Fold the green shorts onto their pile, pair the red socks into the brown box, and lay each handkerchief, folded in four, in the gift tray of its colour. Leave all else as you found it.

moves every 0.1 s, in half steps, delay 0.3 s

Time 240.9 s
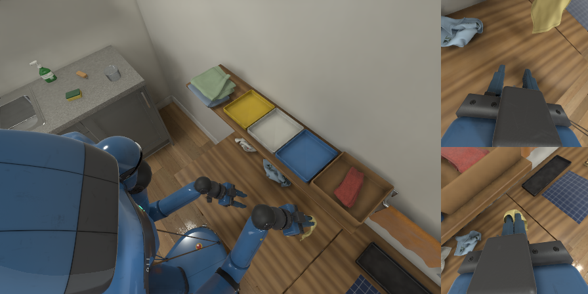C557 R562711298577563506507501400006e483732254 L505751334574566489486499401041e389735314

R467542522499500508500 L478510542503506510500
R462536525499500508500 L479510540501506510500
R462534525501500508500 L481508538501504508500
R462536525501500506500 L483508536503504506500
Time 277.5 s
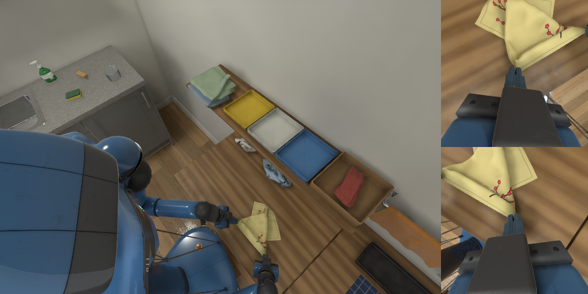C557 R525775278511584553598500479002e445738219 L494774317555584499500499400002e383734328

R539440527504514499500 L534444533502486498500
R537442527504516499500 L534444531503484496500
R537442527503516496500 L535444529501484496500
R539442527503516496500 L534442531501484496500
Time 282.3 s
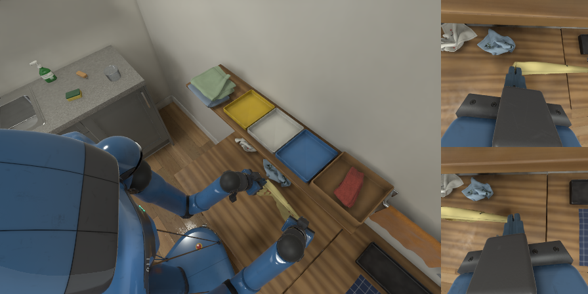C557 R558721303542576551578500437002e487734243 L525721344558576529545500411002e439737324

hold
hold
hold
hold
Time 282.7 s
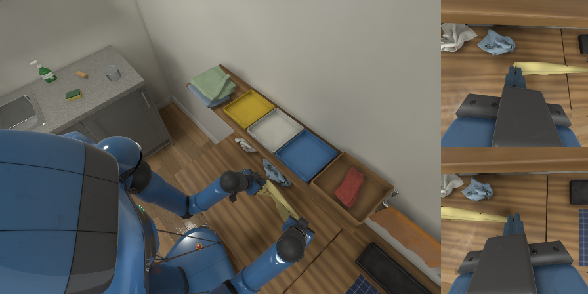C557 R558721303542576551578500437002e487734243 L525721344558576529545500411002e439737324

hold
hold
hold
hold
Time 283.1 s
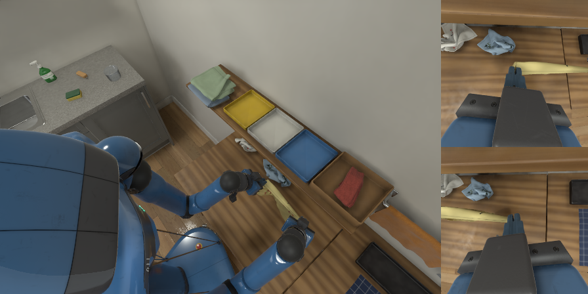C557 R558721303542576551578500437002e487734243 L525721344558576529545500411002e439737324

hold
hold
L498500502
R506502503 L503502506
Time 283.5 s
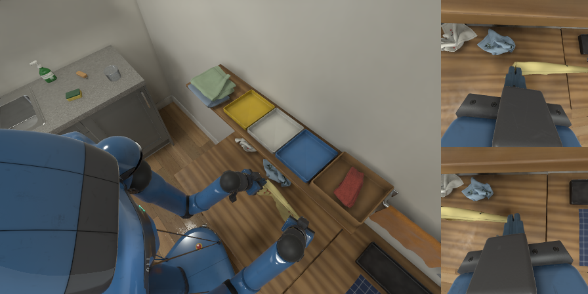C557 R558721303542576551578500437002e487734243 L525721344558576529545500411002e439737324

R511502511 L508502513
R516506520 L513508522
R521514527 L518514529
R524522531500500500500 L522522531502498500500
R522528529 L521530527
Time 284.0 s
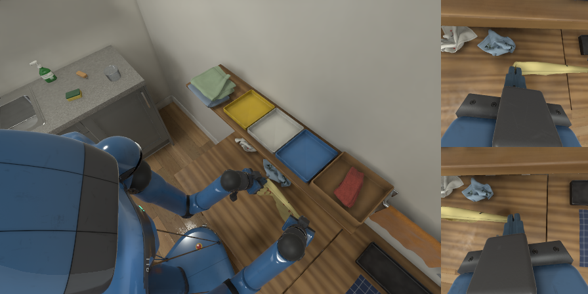C557 R559721304542576551578500437002e488734243 L526721346558576529545500411002e440737325

R518538518498500502500 L516538518500500502500
R509546507496500503500 L507546509497500504500
R499548496494498503500 L496548497497500508500
R488546486491498505500 L485546488497502508500
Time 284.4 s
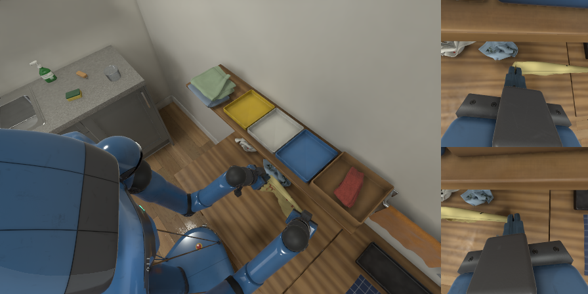C557 R564725311541576551578500437002e490732246 L531726352558576530546500411002e440737326

R479538475493500505500 L477540479497502508500
R472534468493500505500 L469534472497500508500
R468528466494498503500 L468526468497500508500
R466526465494498503500 L466526467497502508500
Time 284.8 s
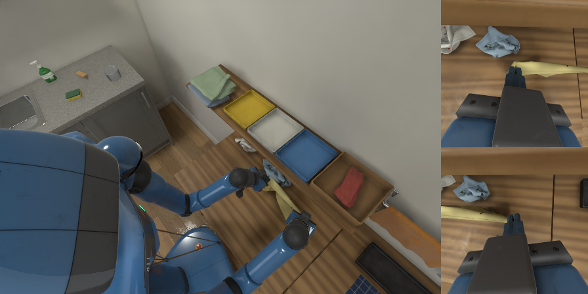C557 R564735311538579548578500438002e488733244 L531735352555579528545500411002e436738326

R466528467493498505500 L466528469497502508500
R468530468493498505500 L466532469497502506500
R472534470494498503500 L467536472497502506500
R471536472494498503500 L469536474497502506500
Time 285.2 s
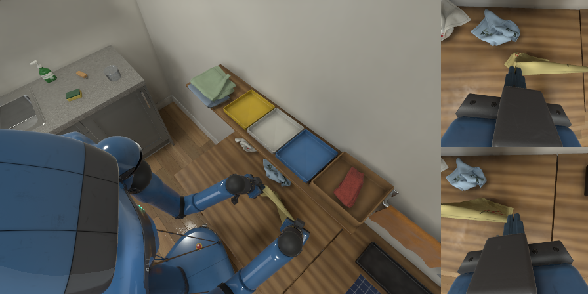C557 R557741304535582545579500438002e481736239 L525742345551582526544501410002e430739324

R473536472494498503500 L469536474497502508500
R473538472493498505500 L471538474497502508500
R475540473493498505500 L471538474497504506500
R475540473494498503500 L471540476497504506500
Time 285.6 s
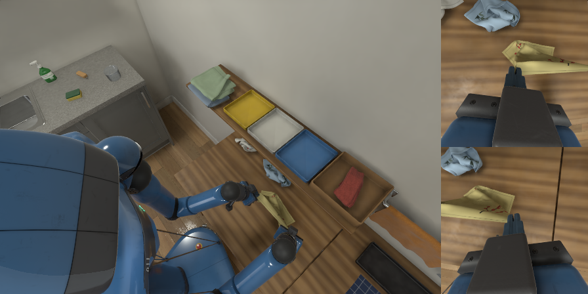C557 R551748298532585542580500439002e475738235 L518749339548585523543500410002e422740323

R473538472494496503500 L471540476497502506500
R471538472494496503500 L469538476497502506500
R471536472494498503500 L469538474497504508500
R471536472494498503500 L467538474
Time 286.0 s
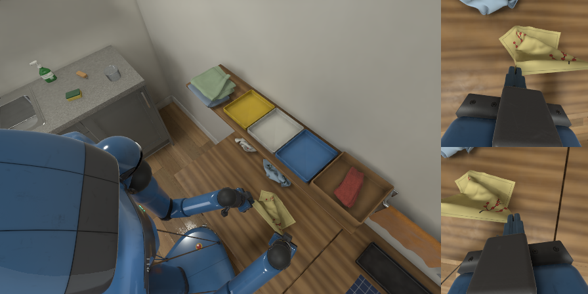C557 R545757293529588539581500441002e468739230 L512757334544587520541500409002e414740323

R471536474496496503500 L467536476499504506500
R469536474496496501500 L467536476499504506500
R469536474496496501500 L467536476499504504500
R469534474496494501500 L467536476497506504500
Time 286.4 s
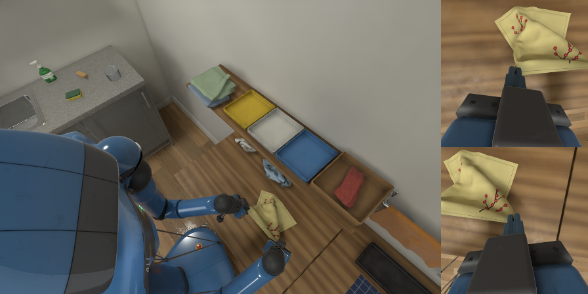C557 R539764287525590536582500443002e461740226 L506764328541589518539500408002e408740324

R469534474496494501500 L465536475497506504500
R469532472496494501500 L465534473499506504500
R467530472496496501500 L463532473499506504500
R465528471498496502500 L463528473499506504500
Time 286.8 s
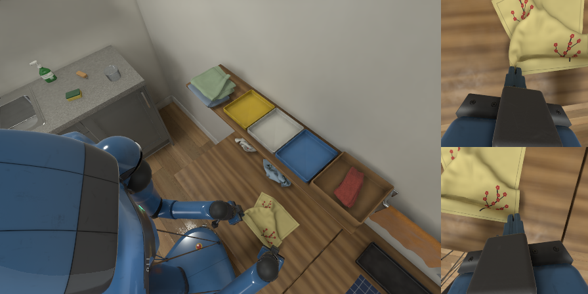C557 R532772282523591535584500445002e454740221 L500772323539591515536500407002e401739326

R465522471498494500500 L463522473
R467516474498494500500 L465518475500504502500
R475512479498496500500 L472514482500506502500
R484508486 L479510487
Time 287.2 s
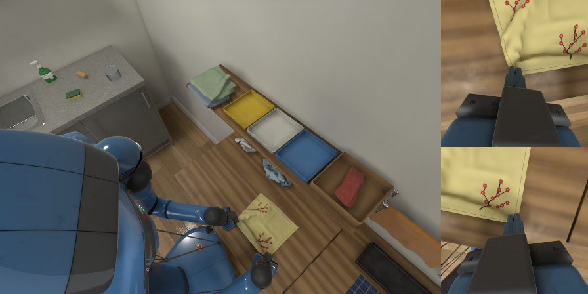C557 R526779277520592534586500448002e446738216 L493778317538592513532501405002e394737329

R493506493500498500500
hold
hold
R498500498
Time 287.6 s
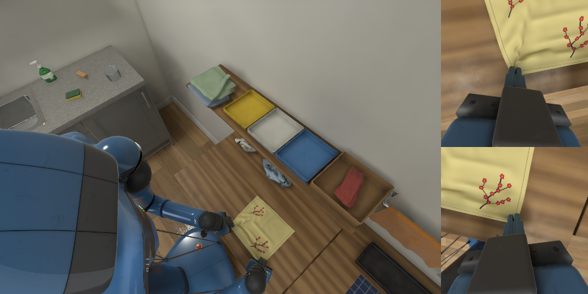C557 R520781272519592534587500451002e440737213 L487781313538592512530501405002e391736332

R498500498
R498502500 L496504499
R500504500 L496506499
R500506500 L498508500
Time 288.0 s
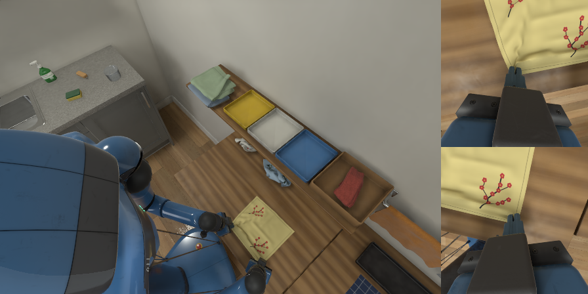C557 R520781272519592534587500451002e439737213 L487781313537592512530501405002e391736332

R500506500498500500514 L498508500498502500515
R498504500500500500505 L498506500498502500504
R500502498500498500511 L496504499500500500511
R501502496 L496504501
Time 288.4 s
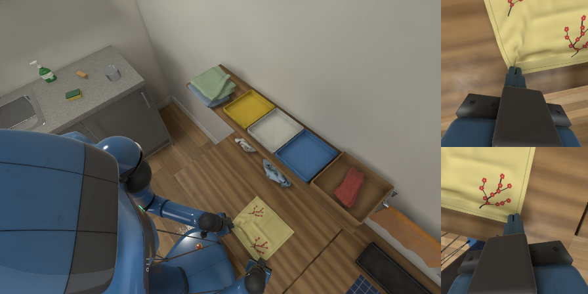C557 R520782272519592534587500451002e439737213 L487782313537592512530500404002e391736333

R501500496500500500516 L496502503500500500507
R501500496 L496502503
R503500494500500500521 L496502501500500500513
R503500494 L496502501
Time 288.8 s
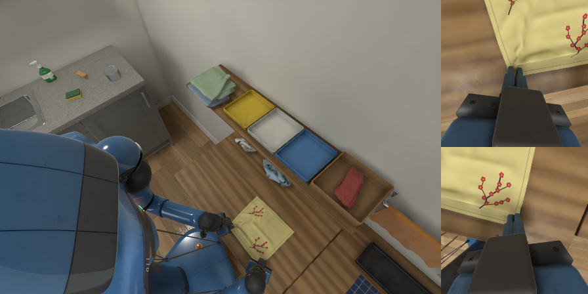C557 R520783272519592534588500452003e439737213 L487783313538592512529500404004e390736333

R503500496 L496502503
hold
R500498500
R500492498500496500500 L498494500500504500500
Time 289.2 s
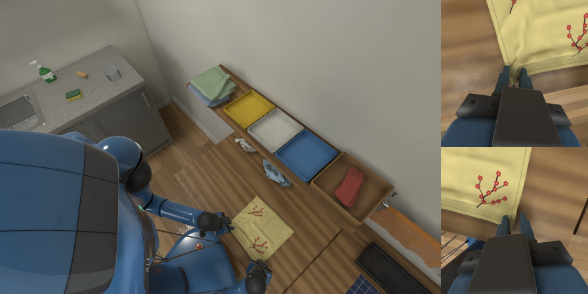C557 R520783271519592534588500452024e439737214 L486783313538592512529500404024e389735333

R502486498500492500504 L498484502500508500504
R502474498500486498500 L499472504500514500500
R504464497502482498500 L499462504500520498500
R504462499502476500500 L500460502500524498500
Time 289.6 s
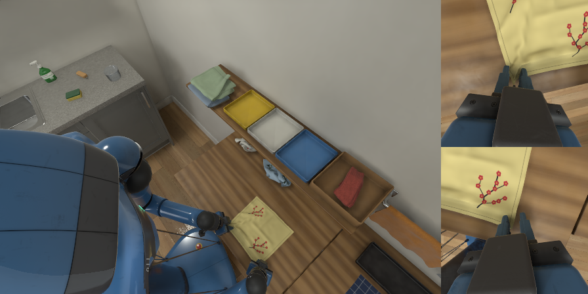C557 R520782270518592535589500454024e439737214 L485782314538592511527500404024e388735333

R504464503500474500505 L502464502500528500509
R505470507500472500500 L506468503500530500500
R507472509500472500500 L509472505500530500500
R509474509500472500500 L513474506500528502500
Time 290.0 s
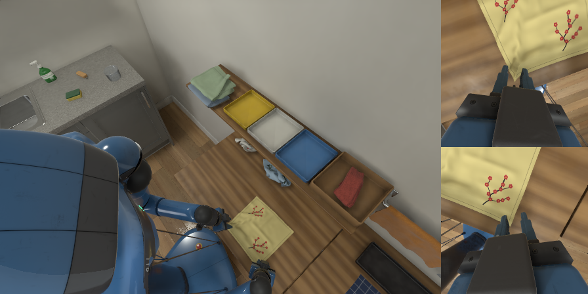C557 R521774270513592538595500468033e441738217 L485774314540592505512500401033e386734331

R509478511500472500500 L515476508500528502500
R510482515500474500500 L519480511500530502500
R512482518500474500500 L523484511502530502500
R514486520500474500500 L523488511502526502500
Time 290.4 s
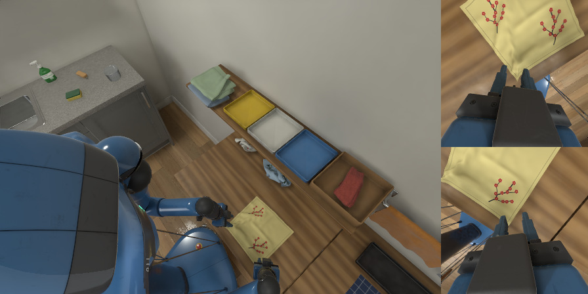C557 R523768272505592540599499489033e448739220 L487768315539592495489499401033e387735327

R514492520500476502507 L523492509500524502507
R510496515500482502500 L519496507500518502500
R507498511500490500500 L513498506500512502500
L506500503500506500500
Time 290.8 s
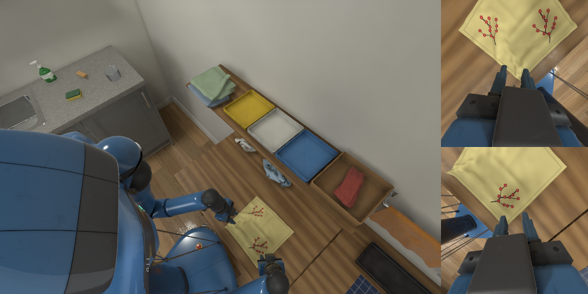C557 R525765276497592540600499509033e457740224 L492765318536592487468500405033e395737323

R500498500500498500500
hold
hold
R500500500
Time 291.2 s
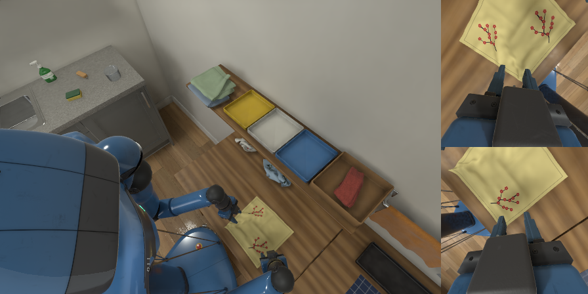C557 R527765278494592540599500516040e462740225 L495765319534593484460499408040e400739322

hold
hold
R501500506500496498500 L504498503502504500500
R504502513498490498500 L507500505502508502500
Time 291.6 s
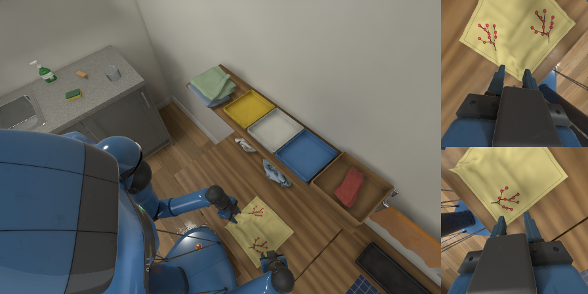C557 R527764278494592540599500516040e462740226 L495765319534593484460499408040e400738322

R510504519496484499500 L513504510502514502500
R511506524496478499500 L519506513502520502500
R513510526496474497500 L518510514502522502500
R513514528496472497500 L518514514502524502500
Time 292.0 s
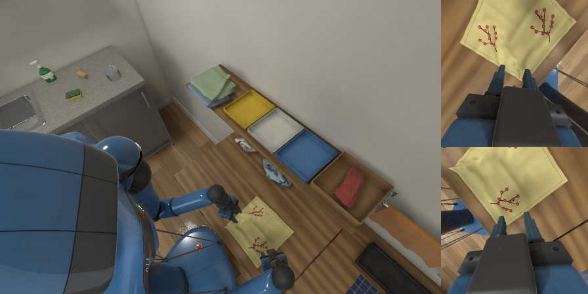C557 R527765280493592539598499521040e463740226 L496765320533593484457500410040e402739322

R511518526496470497500 L517518512502526502500
R511520522494470497500 L517520510504526503500
R510522519494472497500 L515522510503524504500
R510524517496472497500 L515524510503524504500
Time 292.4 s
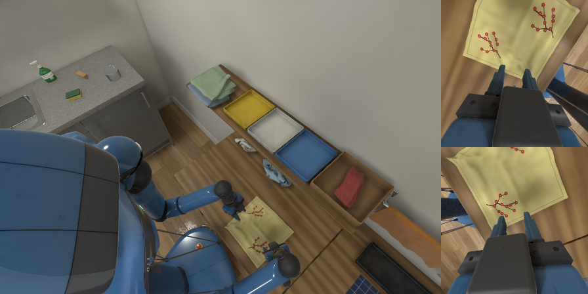C557 R530767286486593533591499541040e470739230 L500767323528594480441500419040e408740322

R508528515496476497500 L515528510502520502500
R508530513496482497500 L511530508502514500500
R504532513 L509532505502508500500
R503534508500498500500 L508532503
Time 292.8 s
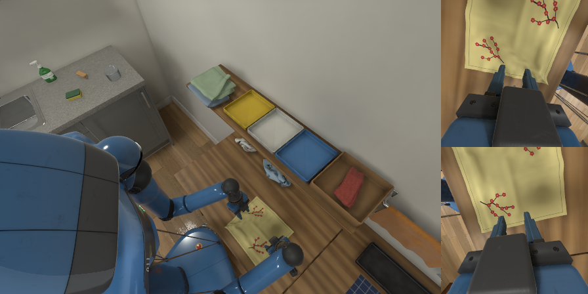C557 R532773290481595526580499560040e476738234 L503773325521595477427500432040e415740323

R503526504 L506526501
R504516503 L504518501
hold
R500502500
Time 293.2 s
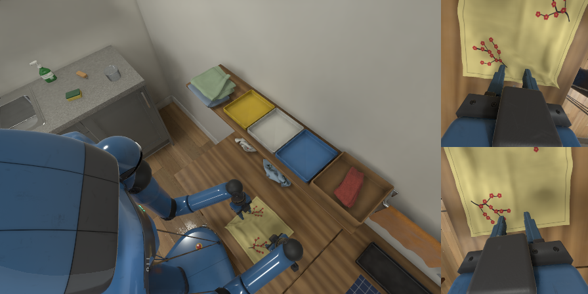C557 R533780292480595524576500565040e478737236 L505780326519595476424500436040e417740323

hold
hold
L498500500
R500504500 L500506500
R500510500 L500510500
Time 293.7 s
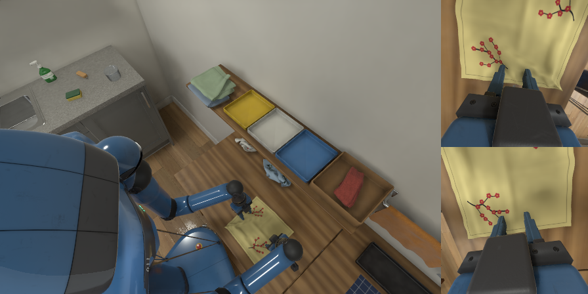C557 R534782292480595524576500564040e478737236 L506782326520595477424500435040e417740323

R500510500 L500508500
R500506500 L500506500
L500506500
L500508500
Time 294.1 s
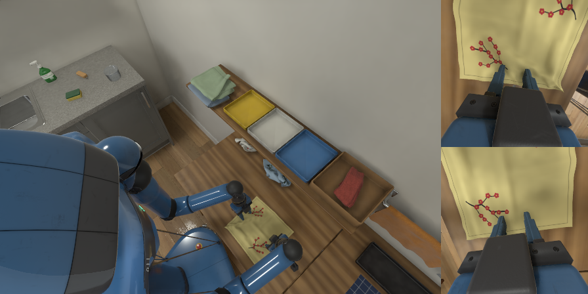C557 R534783292480595524576499564040e478737236 L506783326520595477424500435040e417740323

hold
R500506500500500500493 L500506500500500500493
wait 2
R500506500500500500504 L500506500500500500504
R500504500
hold
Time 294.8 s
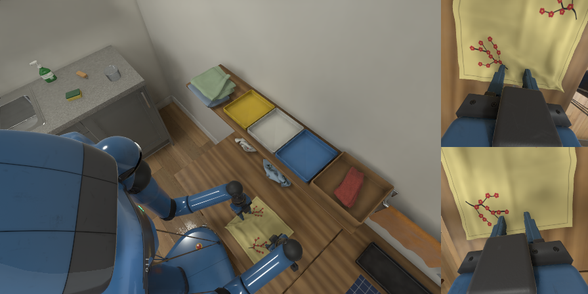C557 R534783292480595524576499564040e478737236 L506783326520595477424500435040e417740323

R500506500500500500497
L500504500500500500497
hold
R500506500500500500509 L500506500
R500504500500500500490
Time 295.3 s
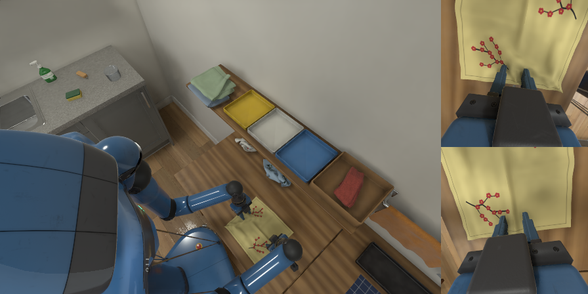C557 R534783292481595524577499564034e478737236 L506783326520595477424500435034e417740323

hold
R500506500500500500496 L500506500500500502495
hold
hold
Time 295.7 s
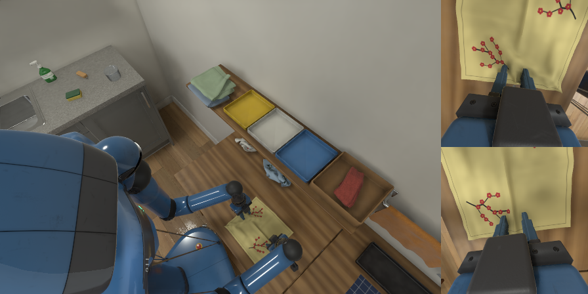C557 R534783292481595524577499564031e478737236 L506783326520595477424500435031e417740323

hold
R498506500500500502493 L500506500500500500493
hold
hold
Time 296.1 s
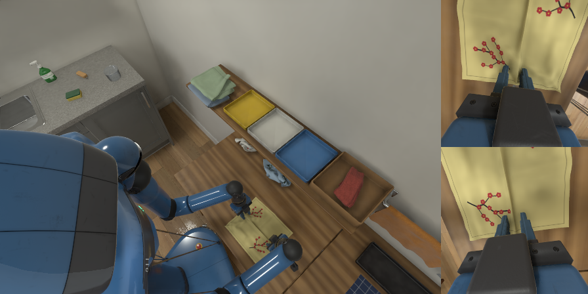C557 R534783292481595524577499564027e478737236 L506783326520595476424500435027e417740323

R498506500500500500504
R498504500500500500504
R500506500500500500490
hold
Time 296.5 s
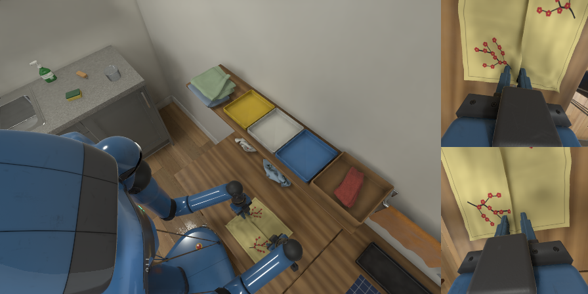C557 R534783292480595524577500564026e478737236 L506783326520595476424500435020e417740323

R500506500500500502497
hold
R500506500500500500509
hold
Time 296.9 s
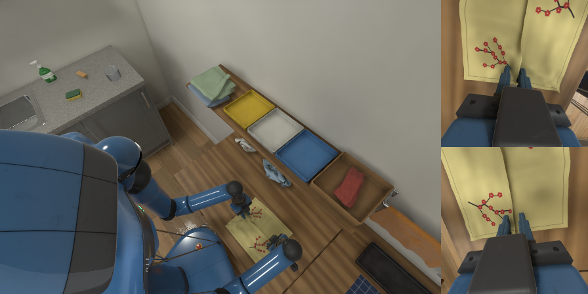C557 R534783292481595524577499564021e478737236 L506783326520595476424500435020e417740323

hold
R498504500500500500494 L500506500500500500493
R498506500
hold
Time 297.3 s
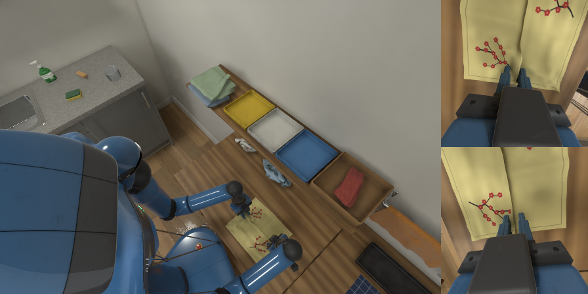C557 R534783292481595524577499564020e478737236 L506783326520595476424500435020e417740323

hold
R500506500500500502497
hold
R500506500500500500497 L500506500500500502495
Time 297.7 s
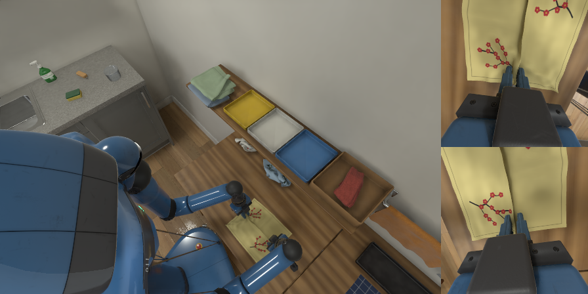C557 R534783292481595524577499564014e478737236 L506783326520595477424500435013e417740323

hold
R500506500500500500495 L500506500500502500495
L500506500500502500495
R500506500
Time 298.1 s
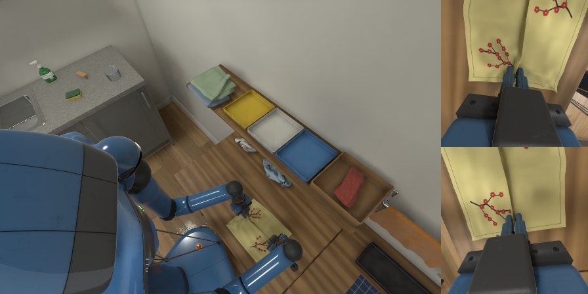C557 R534783292481595524577499564008e478737236 L506783326520595476424500435010e417740323

hold
hold
R500506500500500502490
hold
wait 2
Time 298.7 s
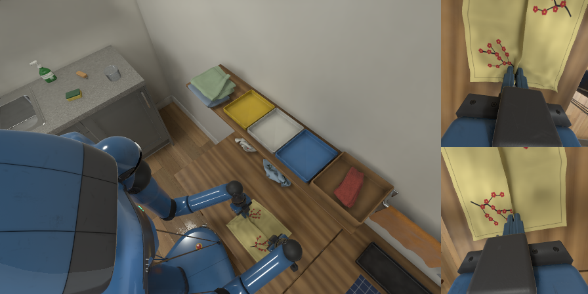C557 R534783292481595524577499564002e478737236 L506783326520595476423500436008e417740323

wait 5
R500498500500500498500 L500500500502500498500
R500490500503500496500 L500492500503500496500
R502478502505498495500 L502478500505500495500
R504468503507498491500 L504464503507500491500
R504460503508500489500 L504458503509498489500
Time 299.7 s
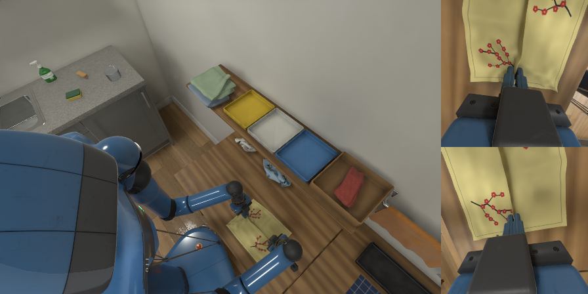C557 R534783292481595525577499564002e478738236 L506783326520595477423501436008e416740323

R503458504509500489500 L502458502509498489500
R505456507509500489500 L504458503510500487500
R507458507510498487500 L505456505512500487500
R509460511512496487500 L507458509512498487500
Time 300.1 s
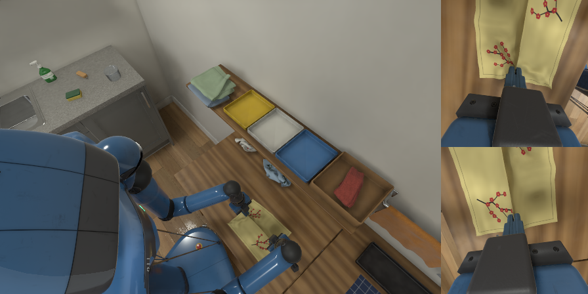C557 R534776293487595529576491564002e476738235 L506776326526595482424509435003e415740323

R512462518512496487500 L508460513510496487500
R515462522512498487500 L512462518510496487500
R515464524512496487500 L513466522512496487500
R517468526511496489500 L513468524511496489500
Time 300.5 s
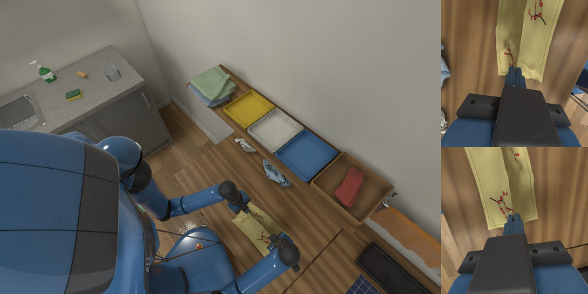C557 R536767295495593536573479564002e474738234 L507767328535593490426521436003e412740323

R520470529511496489500 L513470524509496489500
R522472531512496487500 L515472526510496487500
R522474533510496487500 L516476528511496489500
R520478535509496491500 L514480528509494491500
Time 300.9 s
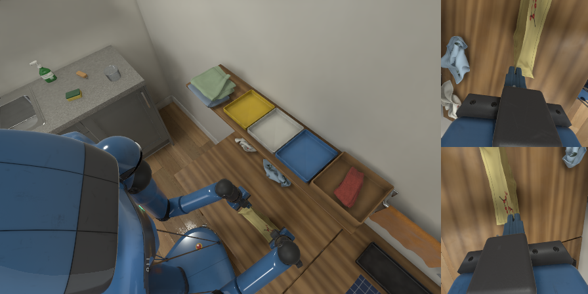C557 R539759300502590544569467564002e476738235 L510759332544590499430533436003e412740323

R522482535509494493500 L516482528507494491500
R524484535509494491500 L516484528509494491500
R522488535507496491500 L516488528509494491500
R519504527507496491500 L513506522509496493500
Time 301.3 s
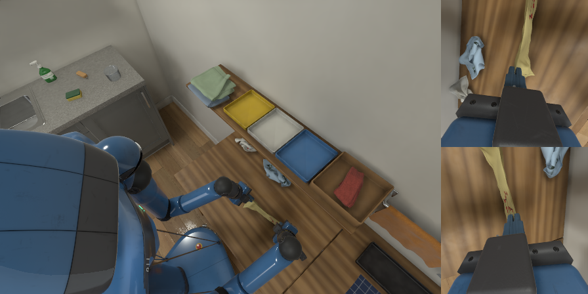C557 R544754307508586551564457563002e479737237 L513753338551586507436543437003e413740323

R512524516507498493500 L510524513507498493500
R505534505507500495500 L505534507507500493500
R498536498507500495500 L498536500507500493500
R489532489507500493500 L487532488507500495500
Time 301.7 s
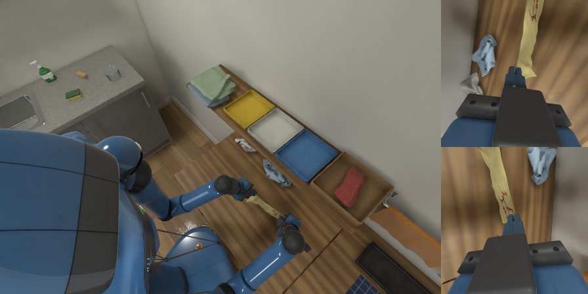C557 R549752314511582556559449563002e482736240 L517752344555582514441551437003e414740323

R481526477507500493500 L481524479507500495500
R475520473507500493500 L475520473505500493500
R475518473507500495500 L473520472505500493500
R475522475505500495500 L475522475505500495500
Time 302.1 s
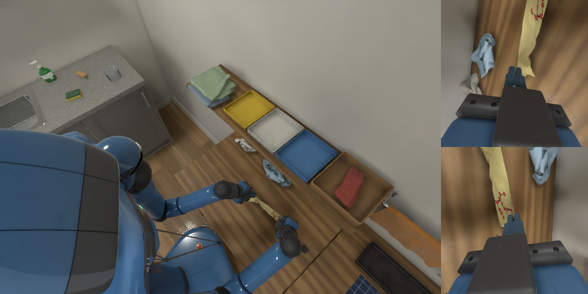C557 R549760314514579560556444561002e477738236 L517759344559578518444557440003e407739322

R477524477505500495500 L477524475505500495500
R479526477507500495500 L477526477505500495500
R479526477507500495500 L477526477504500497500
R477526477505500495500 L479526477504500497500
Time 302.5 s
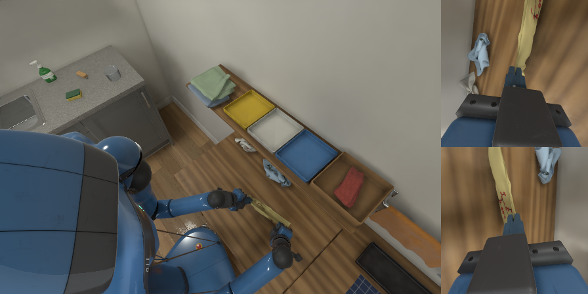C557 R543764308518575564553438558002e468740230 L511764338563575522446562442003e396738323

R477526477505500495500 L479524475505500495500
R479524477505500495500 L479524475505500495500
R479524475505500495500 L479524477507500495500
R477524475507500495500 L477526477507500495500
